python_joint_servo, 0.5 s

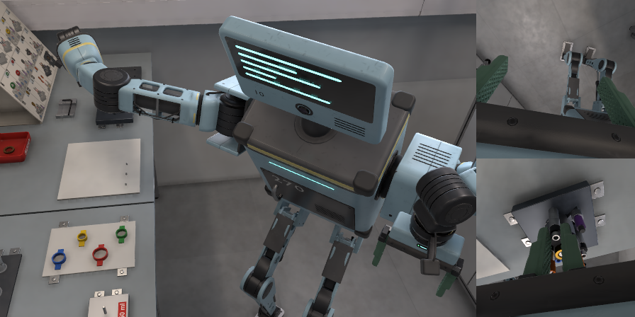R joints 134 60 80 59 72 96 115, 54 -805 85, -14 15 -98, -81 -58 2, 13. L joints 31 128 30 129 -43 85 -133, 319 292 244, 0 0 -100, 0 -100 0, 110. Torso joints 366. Base. Camera 909 260 951, -65 -38 -66, -53 85 3
right.servo_j([2.337, 1.048, 1.398, 1.022, 1.250, 1.668, 2.001])
right.gripper.move(0.013)
left.servo_j([0.536, 2.237, 0.517, 2.253, -0.747, 1.491, -2.316])
left.gripper.move(0.110)
torso.move(0.366)
base.move(0.000, 0.000, 0.000)

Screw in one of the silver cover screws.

right.servo_j([2.351, 1.040, 1.402, 1.028, 1.232, 1.660, 1.683])
right.gripper.move(0.000)
